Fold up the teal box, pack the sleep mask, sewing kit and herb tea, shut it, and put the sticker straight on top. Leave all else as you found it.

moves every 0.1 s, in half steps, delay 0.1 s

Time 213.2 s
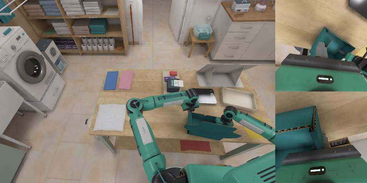C554 R648774345492595469597500476011e720722299 L589740373518598495597483514000e489680352

hold
L505498496502512504500
L512498494506524509514
L517498493507528510507e535484510
Re498498506 L516500495507526510509
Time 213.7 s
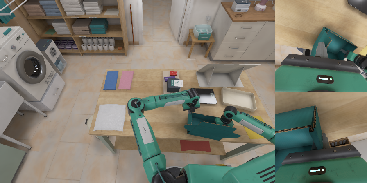C554 R647774345492595469597500476011e720722299 L590740373514599496599486503006e493679354

L515500496506526512500
L515504496506526512512
L515508496505524511500
L518512496503520510518
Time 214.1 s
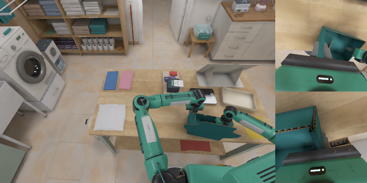C554 R647774345492595469597500476011e720721300 L594741372505600498598495483018e501676355

L515520496502512507500
L514524495502506504517
L512526494
L512526494500502500510
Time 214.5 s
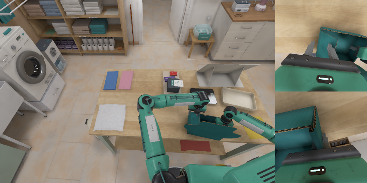C554 R648774345492595469597500476011e720721300 L597746372500600500597500475053e506678356

L511528495
L511528495500500500503
L509528494
L508528496
